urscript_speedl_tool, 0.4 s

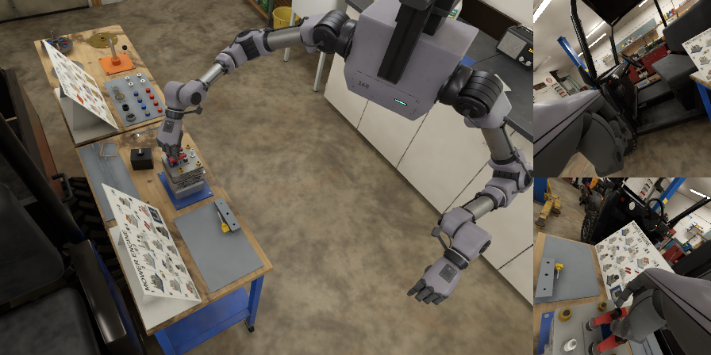R -243 1035 907, 0 100 1, -22 1 -97, 11, tips 15 28 125, 22 64 125, 5 43 74, -11 40 66, -27 38 59. L 502 976 381, -30 94 -18, 62 34 71, 0, tips 21 -44 80, 20 -47 125, 5 -44 74, -11 -40 66, -27 -37 60. Base. Camera 1256, 7 78 62, 100 -9 0

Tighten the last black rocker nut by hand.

speedl(in_tool([0.001, 0.002, 0.000, 0.00, -0.02, -0.14]), a=5) # right
rq_move(250) # right
set_thumb([0.001, 0.016, 0.000]) # right
set_index([-0.001, -0.013, -0.002]) # right
set_middle([0.000, 0.000, 0.000]) # right
set_ring([0.000, 0.000, 0.000]) # right
set_little([0.000, 0.000, 0.000]) # right
speedl(in_tool([0.000, 0.000, 0.000, 0.00, 0.00, 0.00]), a=5) # left
rq_move(255) # left
set_thumb([0.000, 0.000, 0.000]) # left
set_index([0.000, 0.000, 0.000]) # left
set_middle([0.000, 0.000, 0.000]) # left
set_ring([0.000, 0.000, 0.000]) # left
set_little([0.000, 0.000, 0.000]) # left
set_base([0.000, 0.000, 0.000])
